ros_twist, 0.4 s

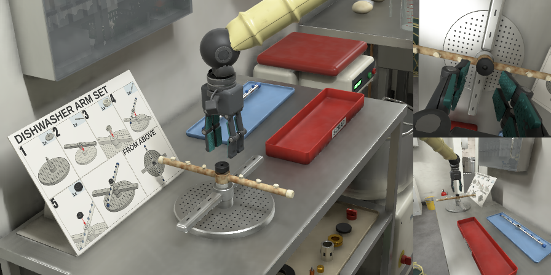R 646 178 174, 0 0 -100, 100 -7 0, 48. Camera -93 1357 906, 49 -74 -46, -85 -53 -6

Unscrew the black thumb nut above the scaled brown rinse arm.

twist: {linear: {x: 0.003, y: 0.006, z: -0.010}, angular: {x: -0.01, y: 0.01, z: 0.01}}
gripper: {position: 0.051}
